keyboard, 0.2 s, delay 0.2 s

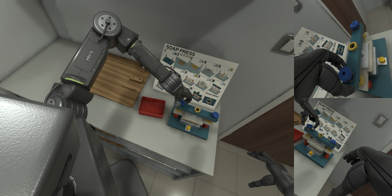R 375 502 52, -21 96 19, 31 -12 94, 81, tips 13 -10 103, 18 89 104, 3 90 105, -11 90 102, -24 88 86. L 197 580 358, -3 100 0, -95 -3 -31, 44, tips 13 -11 105, 19 -68 105, 5 -68 105, -8 -34 55, -18 -32 50. Base. Camera 753, 3 83 55, 100 -4 0

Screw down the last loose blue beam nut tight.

L> f1 s1 q23
